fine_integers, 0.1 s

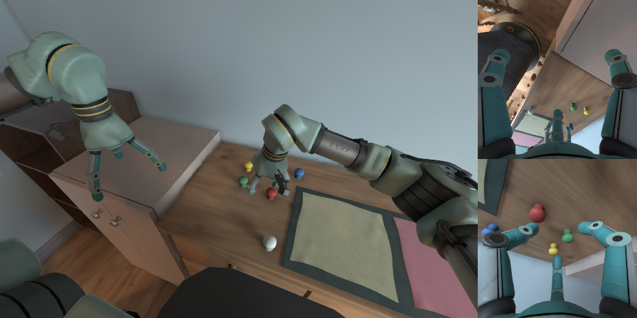R 500 100 985, 23 17 -96, -13 98 14, 69, tips 0 -40 146, 38 22 147, -38 22 147. L 319 403 1090, 0 0 -100, 50 87 0, 142, tips 0 82 147, 71 -41 147, -71 -41 147. Base. Head 20 40. Camera 105 32 1407, 72 26 -65, 34 -94 0
49981,9968,98473,-1652,28832,2338,6896,0,-4009,14649,3769,2169,14651,-3806,2181,14650,31877,40280,109035,8098,30339,30,14210,0,8201,14657,7111,-4101,14653,-7110,-4101,14653,0,0,0,3519,7004

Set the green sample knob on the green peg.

53089,14991,97036,-1764,28509,2587,6162,0,-3696,14648,3370,1970,14651,-3405,1981,14650,31867,40274,109000,8097,30342,17,14210,0,8202,14656,7111,-4102,14652,-7111,-4101,14653,-8,-2,0,3519,7004
